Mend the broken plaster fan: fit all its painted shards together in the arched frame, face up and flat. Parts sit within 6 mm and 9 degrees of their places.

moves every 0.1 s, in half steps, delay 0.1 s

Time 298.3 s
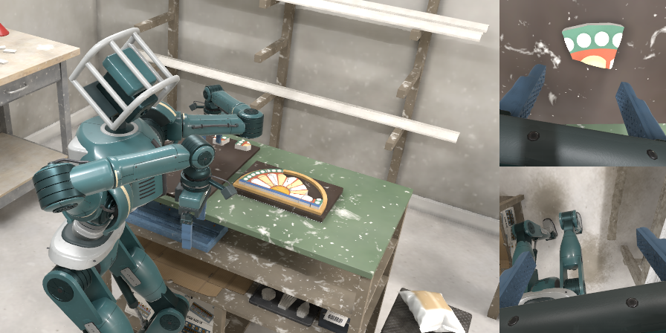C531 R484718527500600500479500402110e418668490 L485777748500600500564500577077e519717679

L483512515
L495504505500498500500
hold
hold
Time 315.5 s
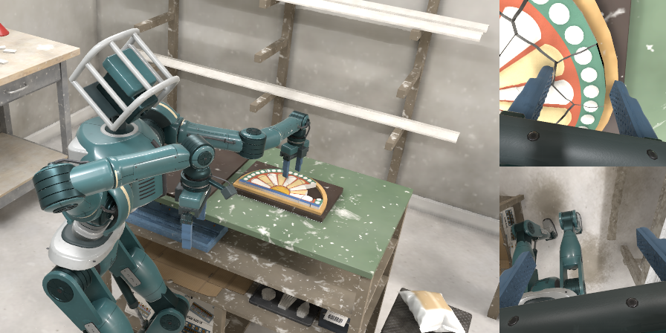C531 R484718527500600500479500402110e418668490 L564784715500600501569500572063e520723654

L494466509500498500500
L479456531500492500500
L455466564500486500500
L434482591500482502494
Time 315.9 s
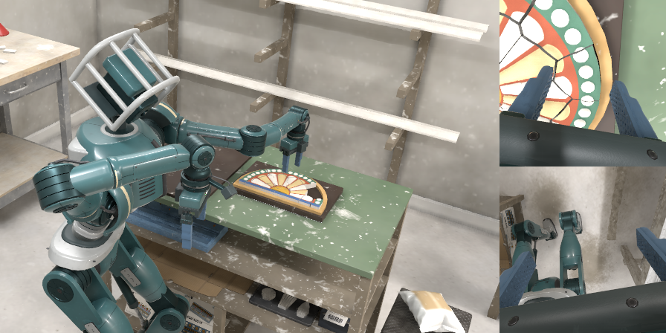C531 R484718527500600500479500402110e418668490 L562778718500600501568499573063e521720655

L422494605500480502500
L417500612500480500500
L417502612500478500500
L419502610500478500500
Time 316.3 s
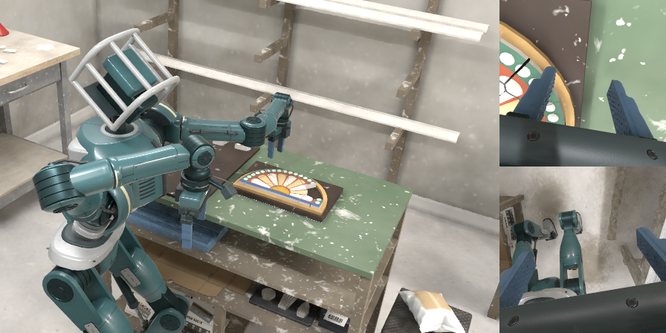C531 R484718527500600500479500402110e418668490 L546776739500600500557500582057e521719668

L420500606500478500500
L422500605500480500500
L425502599502480500500
L438508583502482500500
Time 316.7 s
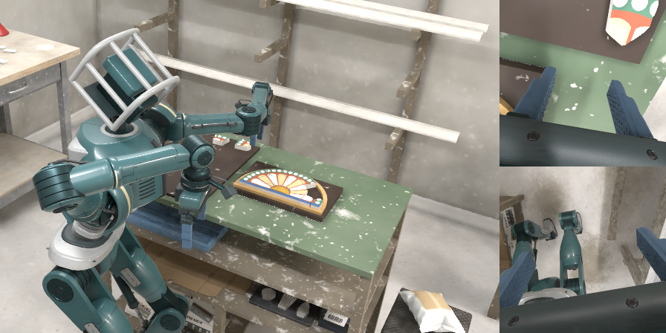C531 R484718527500600500479500402110e418668490 L529776762499600500543501590057e516719688

L458516558502488500500
L476514533500494500500
hold
hold
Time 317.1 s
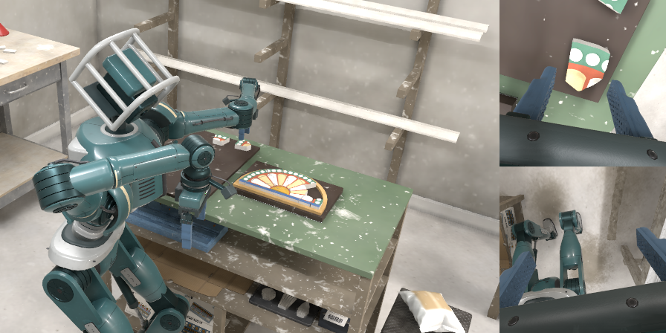C531 R484718527500600500479500402110e418668490 L519778775499600500534500594057e510720701

hold
L500500500
L500504500
L502514500
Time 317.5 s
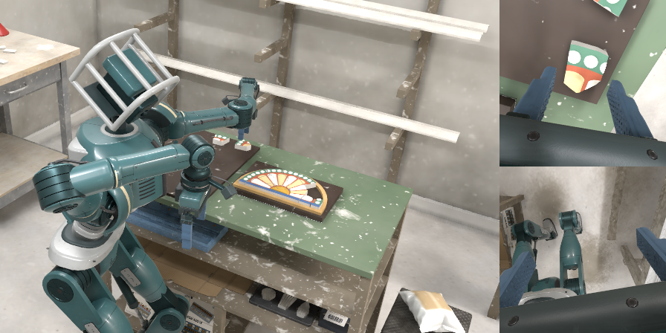C531 R484718527500600500479500402110e418668490 L519778775499600500534500594057e511720701

L502524500500498500500
L502530500
L500532500
L500530500
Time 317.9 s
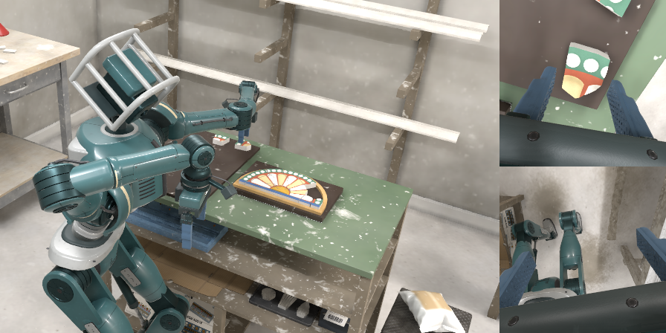C531 R484718527500600500479500402110e418668490 L519783775499600500533500594057e510722701

L500526500
L502514500
hold
L500500500
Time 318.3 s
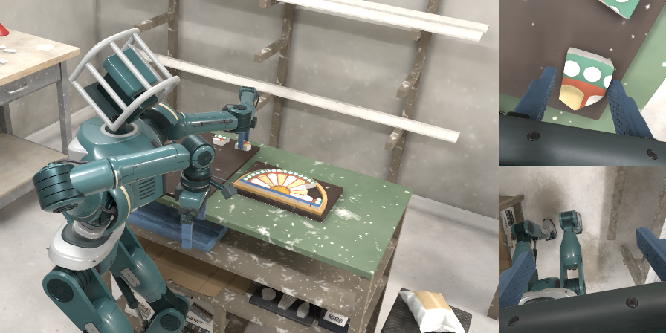C531 R484718527500600500479500402110e418668490 L519788775499600500533500594057e510724701

L500500500500500500479
hold
hold
hold
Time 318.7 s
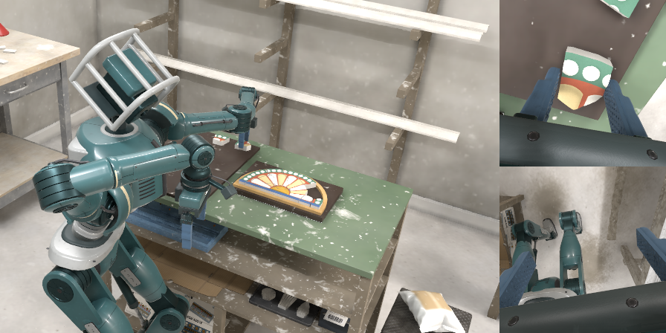C531 R484718527500600500479500402110e418668490 L519788775499600500533500594047e510724701

hold
hold
L500478500
L503454496500502500500
L513438482500514500500
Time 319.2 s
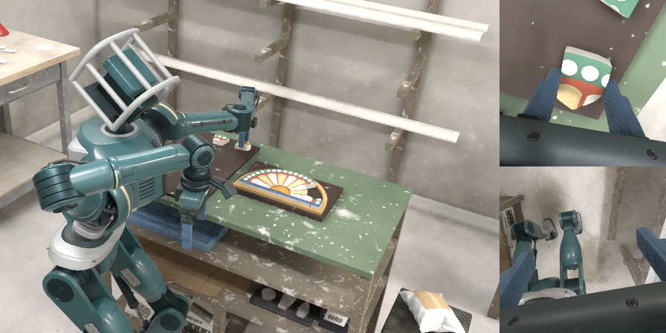C531 R484718527500600500479500402110e418668490 L519785775499600500533500594046e510722701

L526440464500530500500
L545456438500552500500e529486438
L558476416500572500500
L567492402500582500500
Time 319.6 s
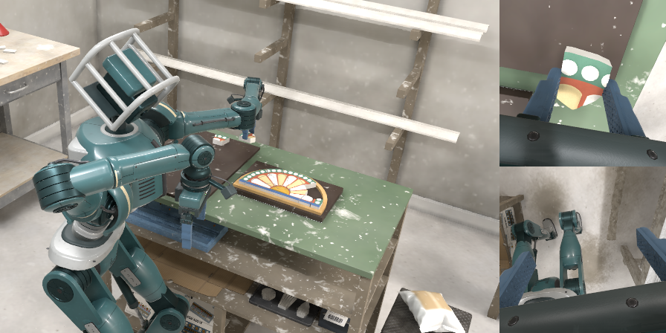C531 R484718527500600500479500402110e418668490 L525775768500600500553500585046e514718693

L568498396500586500500
L570500394500590500500
L570500396498590500500
L570502396498588502500
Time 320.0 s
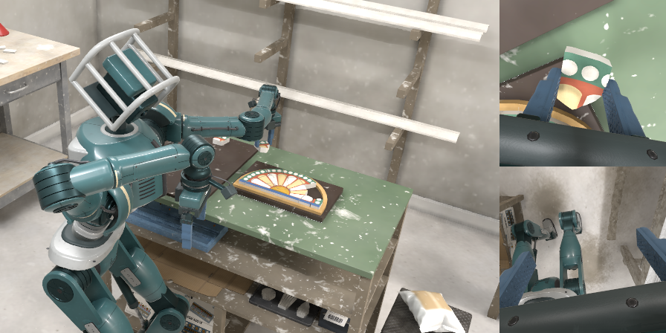C531 R484718527500600500479500402110e418668490 L540774746500600501593499537046e520718673

L570502398500588500500
L570500394500590500500
L570498394500588500500
L568500394498588500500
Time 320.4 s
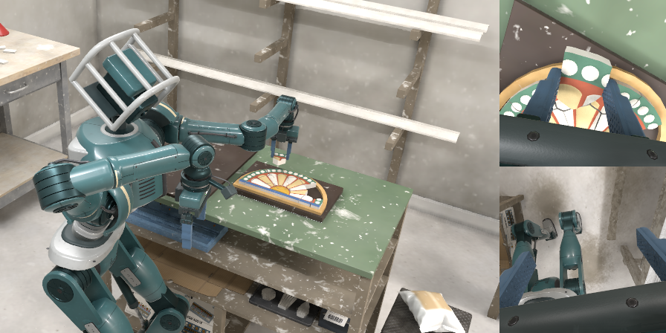C531 R484718527500600500479500402110e418668490 L555774724500600501596500472046e521718657

L566502395498588500500
L570502394500588500500
L572502396500588500500
L569502404498584500500
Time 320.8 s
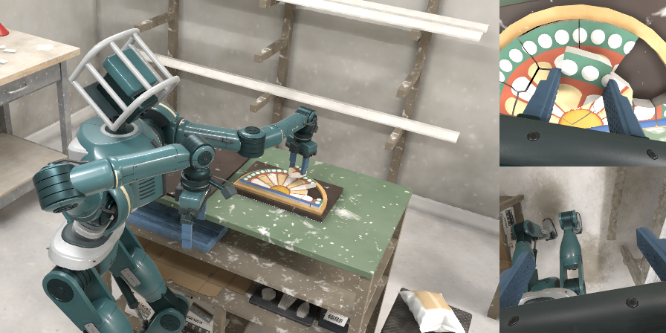C531 R484718527500600500479500402110e418668490 L570774701500600500559500419046e519718646

L559504412498576500500
L543510436498556498500
L527514458500536498500
L513512482500516500500
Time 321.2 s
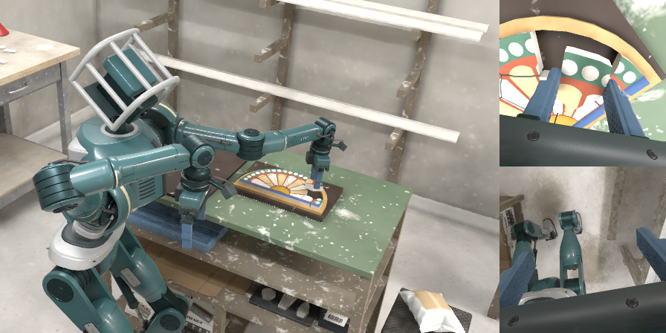C531 R484718527500600500479500402110e418668490 L582775683500600500509500400046e519719644

L505504495
hold
hold
L498510502
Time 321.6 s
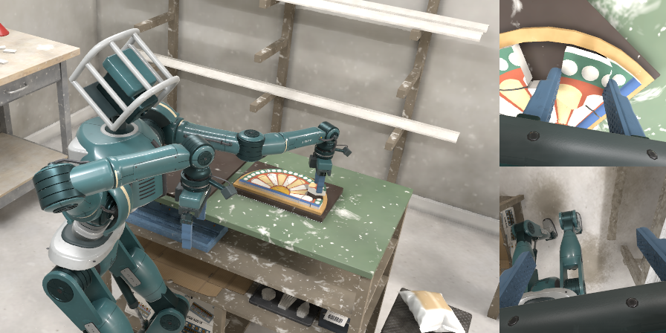C531 R484718527500600500479500402110e418668490 L584777681500600500501500400046e519719644

L497522504
L494524501
L492516499
L490508496500502498500
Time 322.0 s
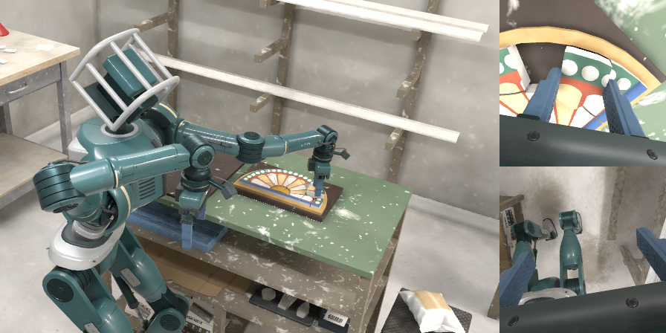C531 R484718527500600500479500402110e418668490 L583781681500600500502500400046e519721644

L490504496
L492506499500500500500
L496510499
L500512498
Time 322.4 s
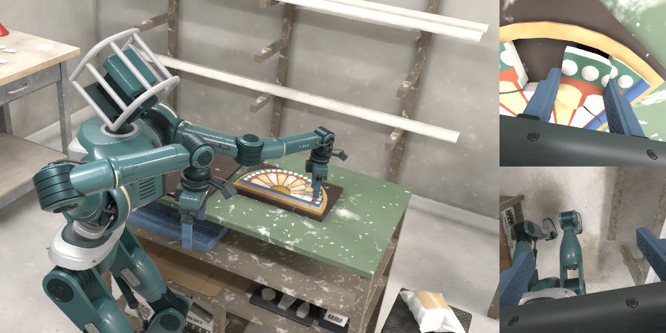C531 R484718527500600500479500402110e418668490 L582782681501600500501500400046e518722641

L502508498
hold
hold
hold
L500500500500500500514
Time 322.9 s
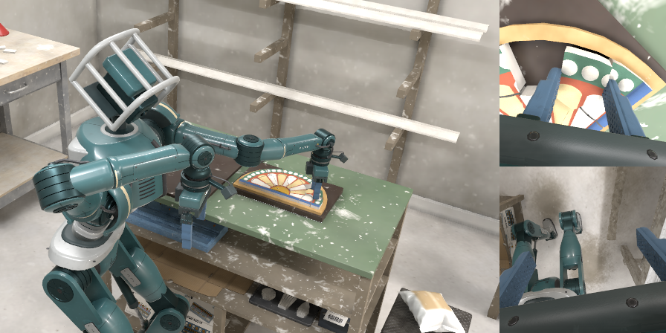C531 R484718527500600500479500402110e418668490 L582783681500600500501500400046e518723642

L500500500500500500506
hold
hold
L499488504
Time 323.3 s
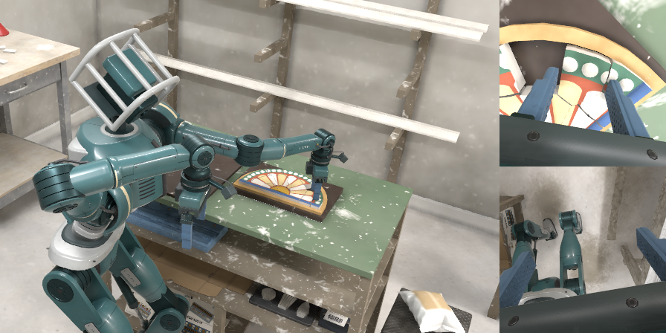C531 R484718527500600500479500402110e418668490 L582783681500600500501500400052e518723642

L499468508
L484458526500502500500
L457468554500506500500
L437482575500508500510
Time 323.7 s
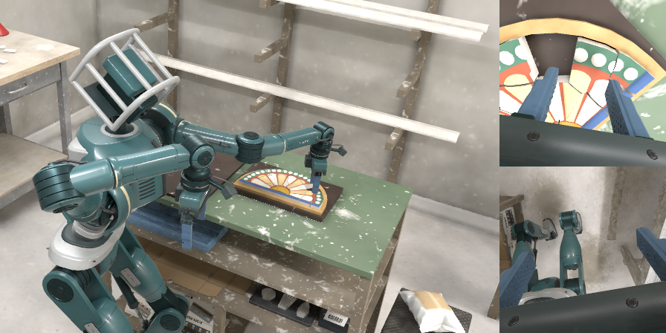C531 R484718527500600500479500402110e418668490 L580777685500600500500500400052e518720642

L427492585500510500500
L424496593500510502500
L419498596500510502500
L419498596500510500500
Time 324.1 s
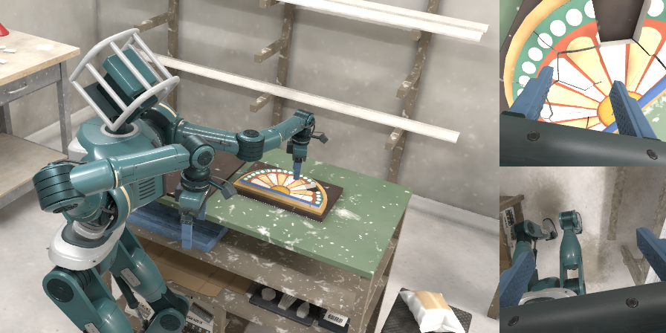C531 R484718527500600500479500402110e418668490 L564775703500600499493499400062e518719643

L420500594500510500500
L420500594500510500500
L418502594502510502500
L418500594502510502500
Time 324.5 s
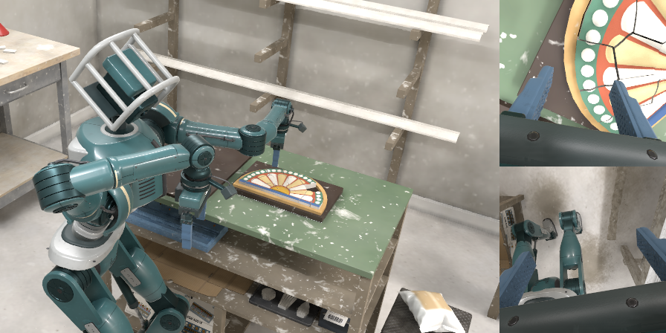C531 R484718527500600500479500402110e418668490 L546775723501600499485499401062e520718651

L420496594500510500500
L421496596500510500500
L425498597500510500500
L425500597502510500500
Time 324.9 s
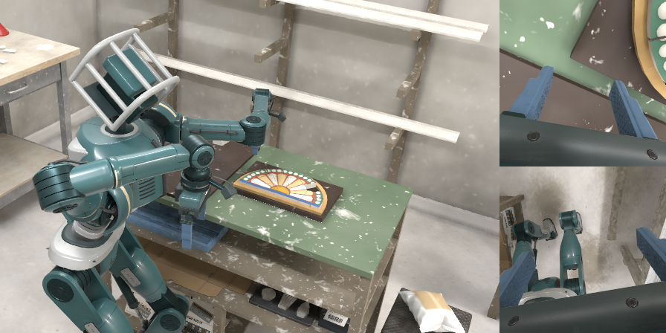C531 R484718527500600500479500402110e418668490 L529775743500600499478499402062e521718667

L422502592502510500500
L418502594500510500500
L420502594500510500500
L424502595500508500500
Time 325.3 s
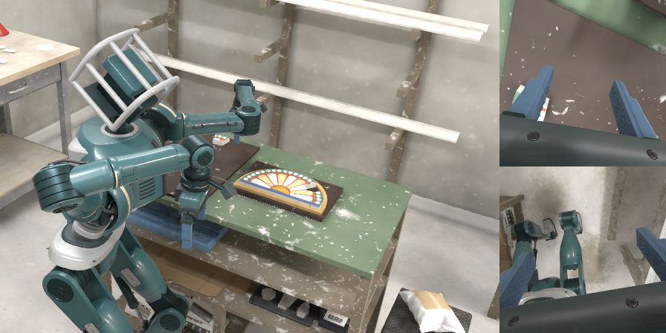C531 R484718527500600500479500402110e418668490 L512775763500600499471499404062e517718686

L428504590502508500500
L441508575502508500500
L461516552
L479516529500502500500
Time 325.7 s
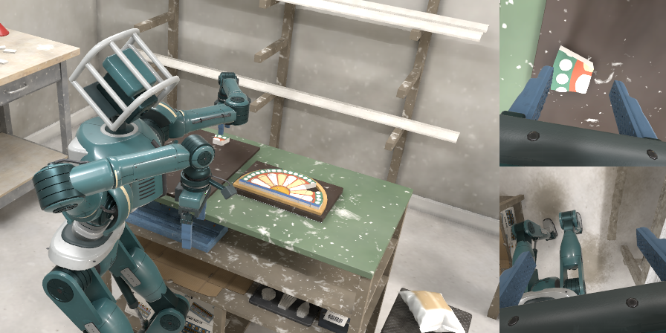C531 R484718527500600500479500402110e418668490 L498776781500600499465499406062e508719705

L492510511
hold
hold
hold
hold
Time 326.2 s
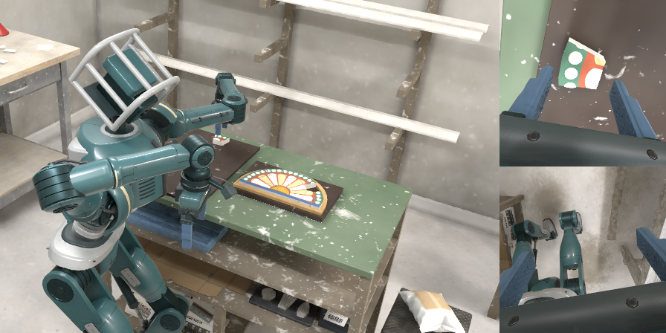C531 R484718527500600500479500402110e418668490 L496778783500600499465499406062e505720709

L500512502
L498526502
L498532502500502500500
L498532502
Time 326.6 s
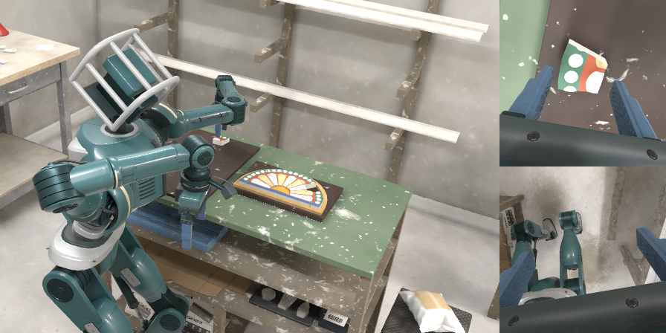C531 R484718527500600500479500402110e418668490 L496782783500600499465499407062e505721709

L498530502e498520498
L500524500
L500514500
hold
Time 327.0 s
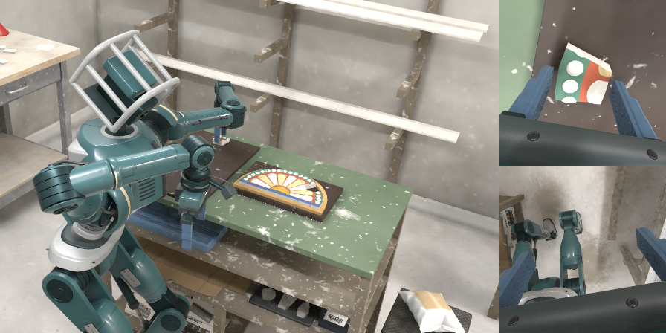C531 R484718527500600500479500402110e418669490 L496787783500600499464499407062e504724710

hold
L500500500500500500479
hold
hold
hold
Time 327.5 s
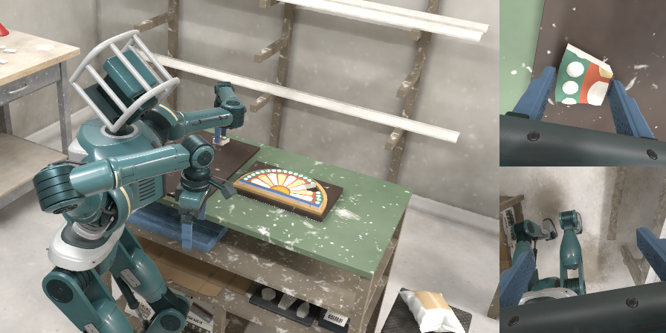C531 R484718527500600500479500402110e418669490 L495788784500600499464499407053e504725710

hold
hold
L500480498
L503458496
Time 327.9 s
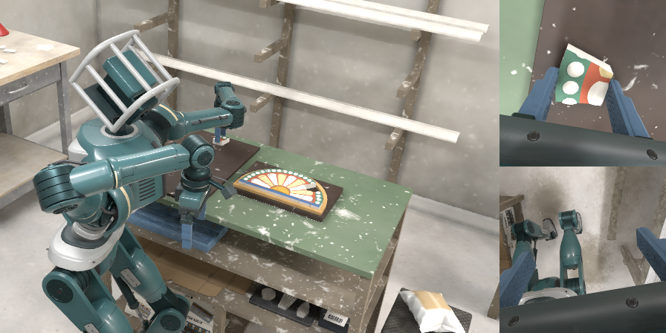C531 R484718527500600500479500402110e418669490 L495787784500600499464499407051e504725710

L517442485500504500500
L532440469500508500500
L555456446500516500500
L575476427500522500500
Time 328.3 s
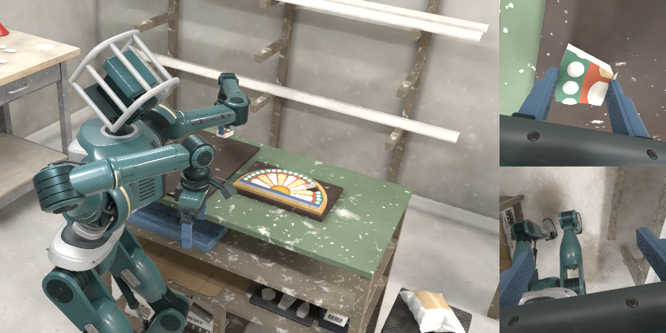C531 R484718527500600500479500402110e418669490 L500776779500600499460500408051e507720706

L585490417500524500500
L585494413500524500500
L585496413500526500500
L588496411498526502500
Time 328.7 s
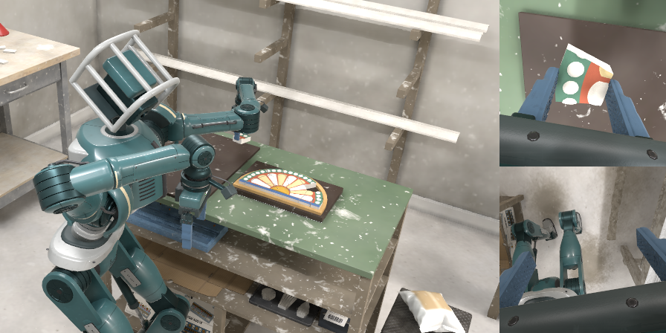C531 R484718527500600500479500402110e418669490 L518773761500600500444500417051e516718689

L588500409498526502500e517506420
L588504409500526500500
L588504409500526500500
L588500411498526500500
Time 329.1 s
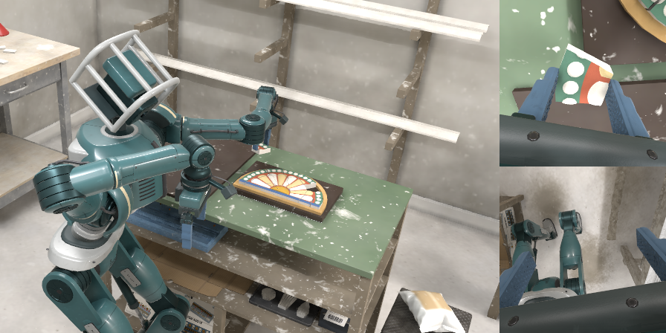C531 R484718527500600500479500402110e418669490 L537774742499600500429500430051e520719671

L589498413498526500500
L589498415500524498500
L589498413500526498500
L590498411500526500500
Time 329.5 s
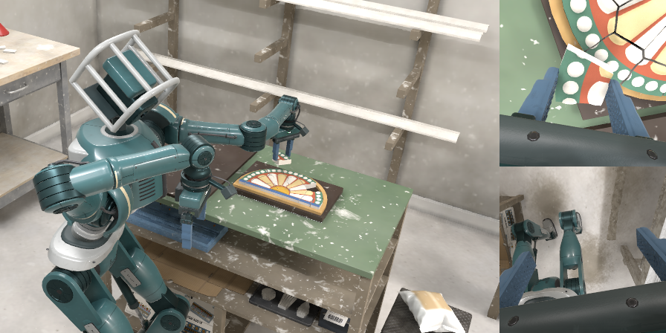C531 R484718527500600500479500402110e418669490 L556774724500600500417499444051e521718659

L592500412500526500500
L589504413498526500500
L582504418498524498500
L575504425498522498500
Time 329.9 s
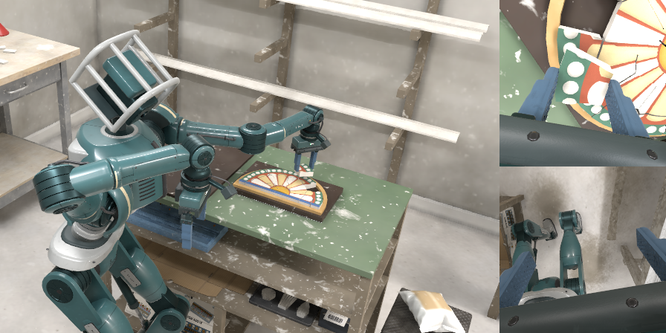C531 R484718527500600500479500402110e418669490 L575774705499600500408499461051e521718655

L556508442500516498500
L536516463500510500500
L519512483
hold
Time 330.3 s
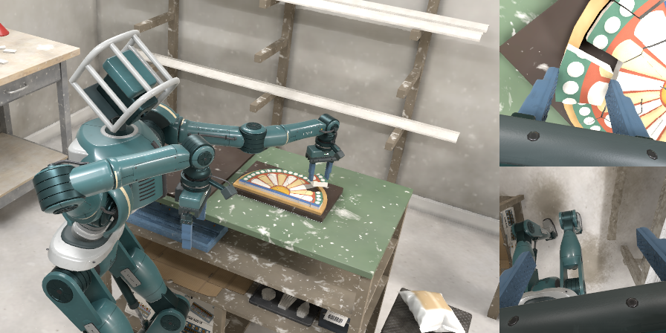C531 R484718527500600500479500402110e418669490 L586776694499600500404499471051e521719658

hold
hold
L500512500
L498522500500502500500
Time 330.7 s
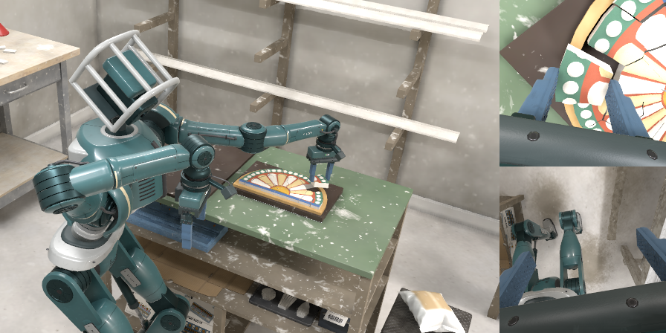C531 R484718527500600500479500402110e418669490 L587776694499600500404499471051e521720659

L494524499
L490518498
L482510497
L478504496
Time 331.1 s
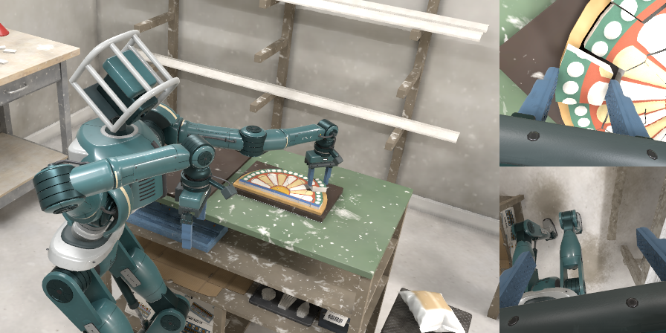C531 R484718527500600500479500402110e418669490 L585781694499600499404499472051e521722657

L480500497
L486502498
L492506499
L498510500
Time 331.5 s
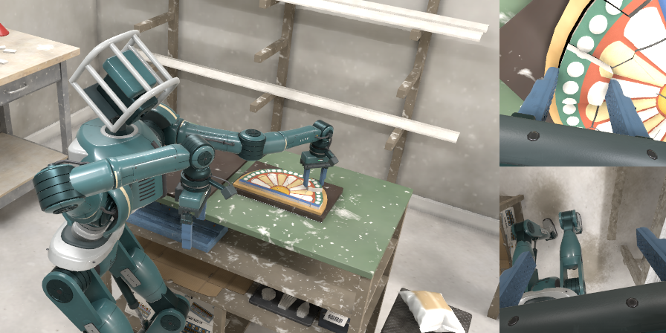C531 R484718527500600500479500402110e418669490 L581782693499600500404499472051e520722651

L502510500
L504506503
L504504501
hold
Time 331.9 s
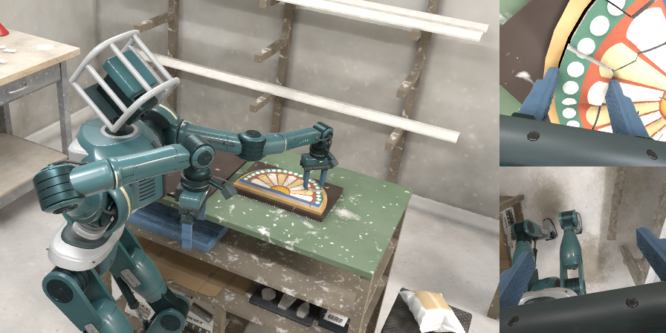C531 R484718527500600500479500402110e418669490 L582783694499600500404499472051e520723651

L500500500
hold
L500498500500500500514
L500500500500500500506
L500500500
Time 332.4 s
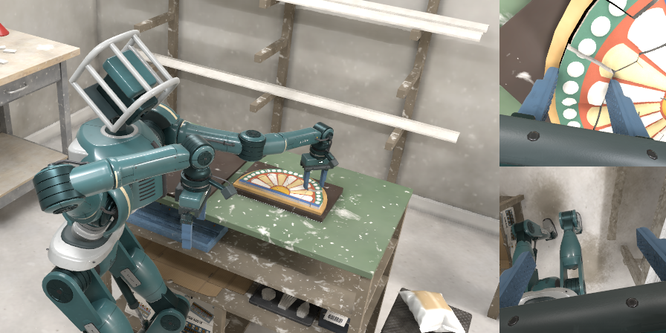C531 R484718527500600500479500402110e418669490 L582783693499600500404499472056e520723652

hold
L500496500
L498476500
L496452501500500500523
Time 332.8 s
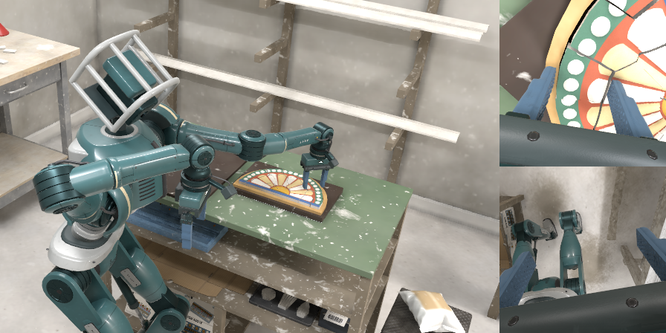C531 R484718527500600500479500402110e418669490 L582783693499600500404499472057e520722651

L486434498
L473428493
L450432486
L430440480500500500500
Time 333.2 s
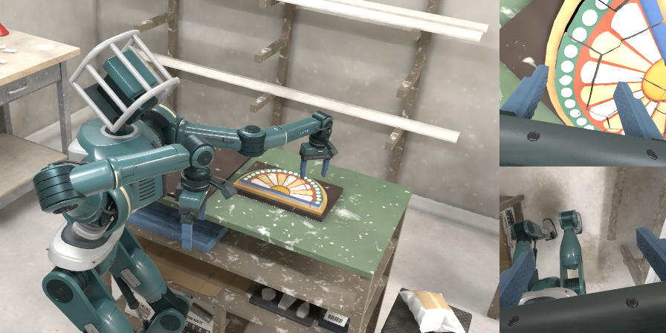C531 R484718527500600500479500402110e418669490 L579771693499600499404499472076e520717647

L416448478
L414454480
L426464484
L445476489
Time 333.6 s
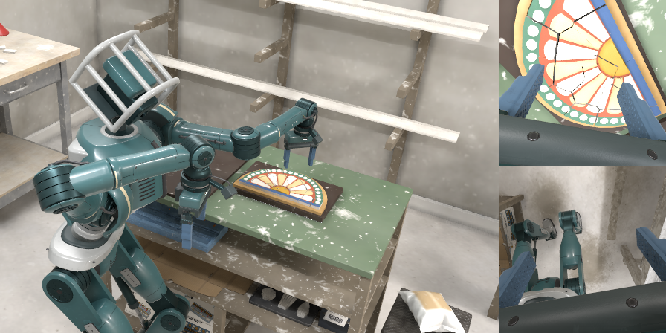C531 R484718527500600500479500402110e418669490 L561758688501600500404500472080e513710629

L470488495
hold
hold
hold
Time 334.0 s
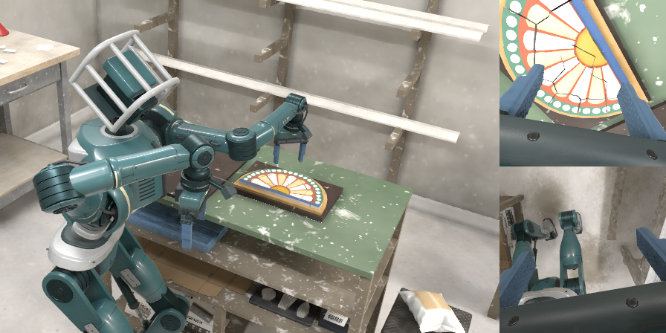C531 R484718527500600500479500402110e418669490 L555756687500600499404500472080e512709627

hold
hold
hold
hold
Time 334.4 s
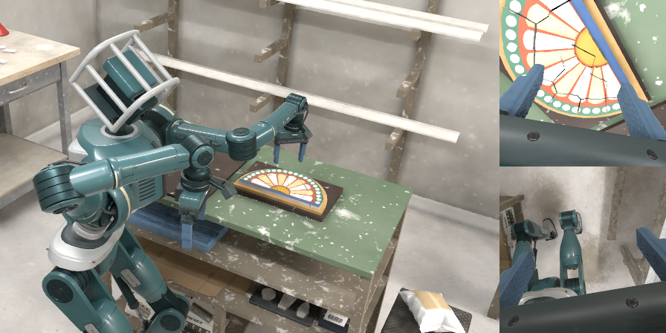C531 R484718527500600500479500402110e418669490 L555756687500600499404499472080e512709627

hold
hold
hold
hold
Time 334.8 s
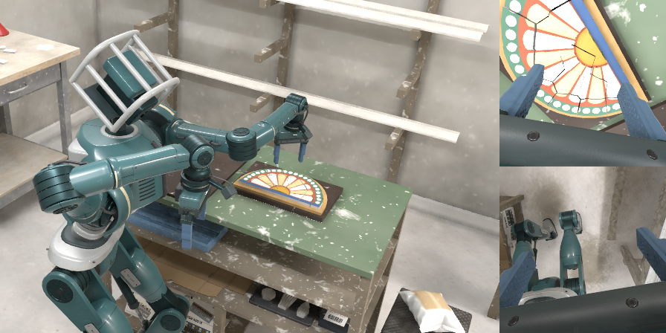C531 R484718527500600500479500402110e418669490 L555756687499600499404499472080e512710627

done
